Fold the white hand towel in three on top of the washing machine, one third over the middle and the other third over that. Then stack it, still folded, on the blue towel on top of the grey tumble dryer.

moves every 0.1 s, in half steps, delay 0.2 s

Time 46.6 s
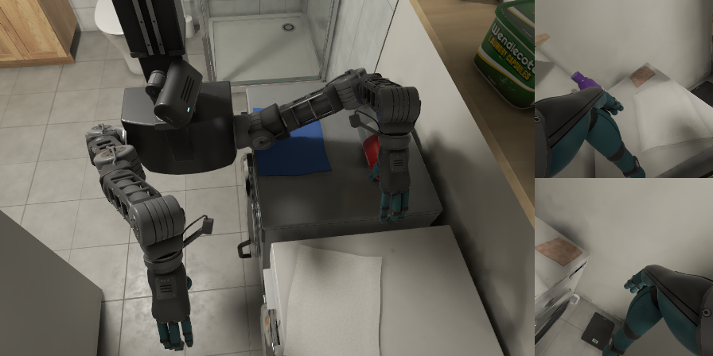C558 R461689291500600500512500401096t515488623i521606624m504606625r487607622e411690376 L567688357500600501487499599096t515512623i521394624m504394625r487393622e565694452

hold
Re484498490
Re468494480
R499502498e464492477 L500502500
Re464490477 Le506498504
Re464488477 Le508498503
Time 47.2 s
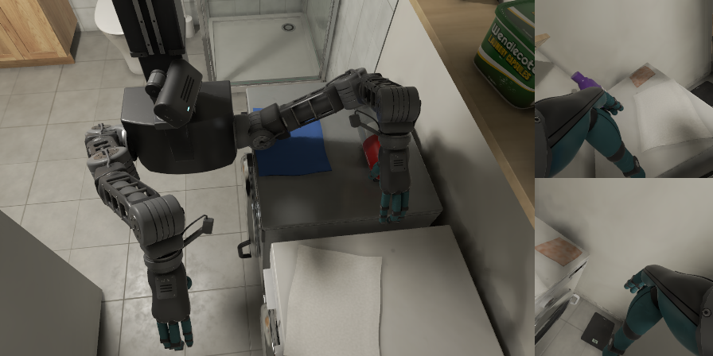C558 R461689291500600500512500401096t515488623i521606624m504606625r487607622e406689373 L567688357500600501487499599096t515512623i521394624m504394625r487393622e566694452

Re464486477 Le508496503
Re465486479 Le509496505
R500502500e467482478 Le511496504
Re468480480 Le513496505
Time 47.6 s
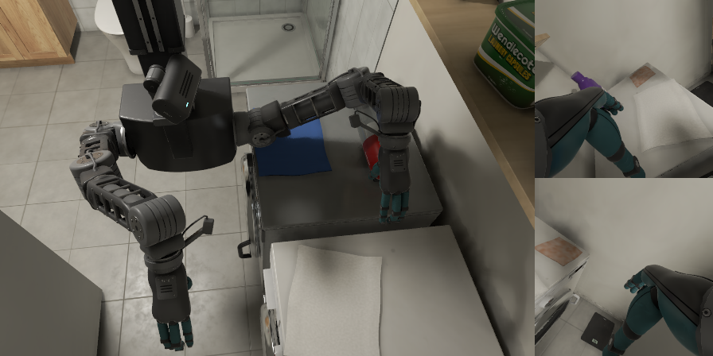C558 R461689291500600500512500401096t515488623i521606624m504606625r487607622e398686368 L567688357500600501487499599096t515512623i521394624m504394625r487393622e567693453

Re468480480 Le513496505
Re471480481 Le513496505
Re472478483 Le514496502
Re473476482 Le514498502
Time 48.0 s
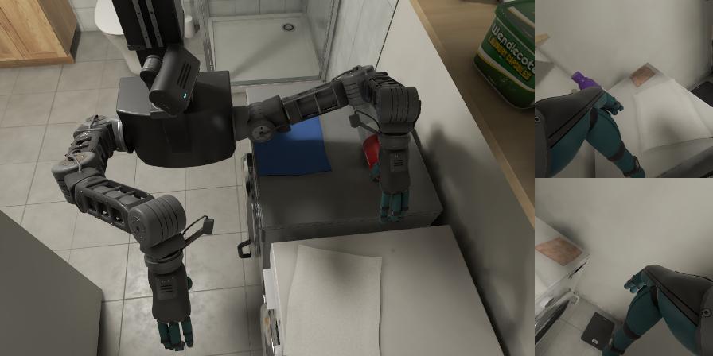C558 R461689291500600500512500401096t515488623i521606624m504606625r487607622e392681363 L567688357500600501487499599096t515512623i521394624m504394625r487393622e570692453

Re474476484 Le515500499
R498502501e477476485 Le514504497
Re479478488 Le512504497
Re483478488 L501500502e511506495
